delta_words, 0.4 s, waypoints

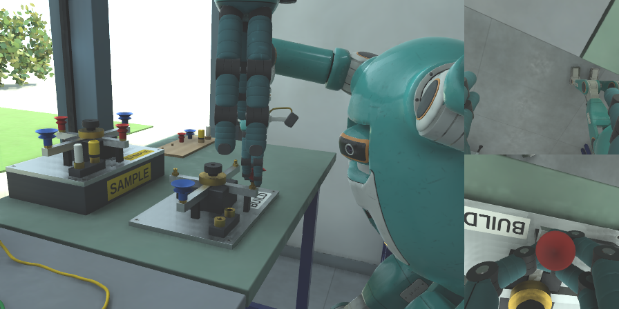R 49 247 747, 1 100 -9, -11 -9 -99, 0, tips 0 -1 140, 12 14 147, -12 -5 139. L 11 63 361, 0 100 0, 4 0 100, 126, tips 0 75 145, 12 -74 147, -12 -74 147. Base. Camera 1150, 1 26 96, 100 -3 0

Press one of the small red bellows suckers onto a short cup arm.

R up 12 near 1 tipaway 0 open 1t500511494i500480491m500499500 L up 1 tipaway 0 B500500500
